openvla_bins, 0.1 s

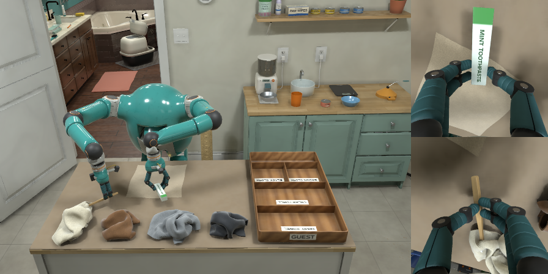R -443 260 1685, 9 86 51, 49 40 -77, 0, tips 0 -9 144, 12 6 145, -12 8 145. L -216 226 1719, 7 91 41, -91 23 -36, 21, tips 0 19 145, 12 -19 146, -12 -19 146. Base. Camera 1878, -3 -87 -48

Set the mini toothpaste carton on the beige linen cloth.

128 127 128 130 130 127 0 128 128 128 128 128 128 128 128 128 126 126 131 128 118 122 12 128 128 128 128 128 128 128 128 128 128 128 128
